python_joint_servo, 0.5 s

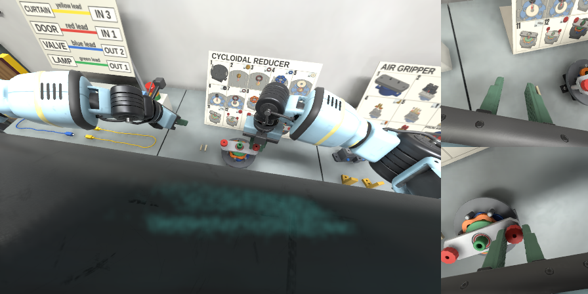R joints 73 23 -78 101 -111 97 83, 401 -65 950, 0 0 -100, -14 -99 0, 26. L joints 99 63 -112 126 -131 45 52, 442 223 995, 53 -29 -79, -48 -88 0, 35. Torso joints 519. Base. Camera 77 11 1429, 53 9 -84, 17 -99 0
right.servo_j([1.268, 0.396, -1.354, 1.767, -1.943, 1.686, 1.447])
right.gripper.move(0.026)
left.servo_j([1.728, 1.097, -1.955, 2.196, -2.291, 0.791, 0.899])
left.gripper.move(0.035)
torso.move(0.519)
base.move(0.000, 0.000, 0.000)

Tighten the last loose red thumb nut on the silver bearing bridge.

right.servo_j([1.160, 0.366, -1.222, 1.763, -2.039, 1.784, 2.492])
right.gripper.move(0.000)
left.servo_j([1.728, 1.096, -1.955, 2.195, -2.290, 0.791, 0.899])
